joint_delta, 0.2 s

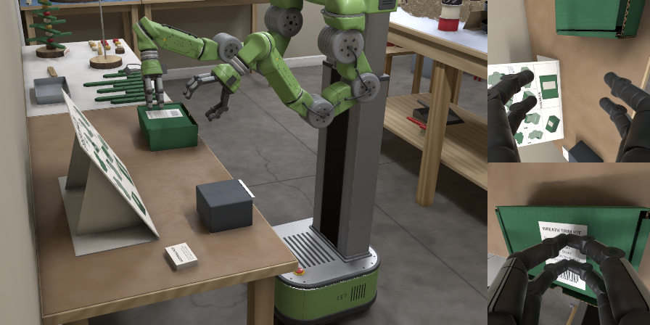R joints -2 27 74 12 78 -137 160, 622 -66 937, 5 43 -90, -9 -89 -44, 0, tips 19 -6 146, 18 3 146, -18 3 146, -18 -6 147. L joints -4 -30 83 93 41 -119 39, 543 163 1003, 75 -7 -66, -65 7 -75, 84, tips 18 50 147, 18 -50 147, -18 -50 147, -18 50 147. Torso joints 572. Base. Camera 1067 1708 1574, -36 -83 -42, -92 40 1

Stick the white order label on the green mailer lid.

R502491484511486517480500t500530480i500460467m500460468r500543465 L500501499499499501500501t500500500i500500500m500500500r500500500 B500500500
